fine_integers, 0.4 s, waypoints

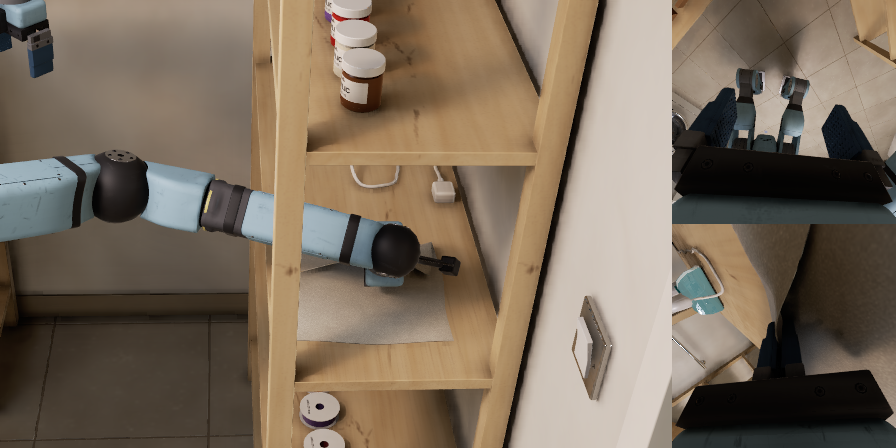R 755 -581 926, 53 53 -66, -47 -46 -75, 2. L 546 -5 1131, 0 0 -100, 0 -100 0, 94. Camera -374 -1369 2002, 64 49 -60, 64 -76 6
75496,-58107,92579,-21439,8939,-4000,197,54557,-470,113136,-31410,-10,7,9400

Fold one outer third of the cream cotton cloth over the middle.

75804,-57846,93179,-21423,8930,-4007,1797,54538,-472,113141,-31409,-9,9,9400
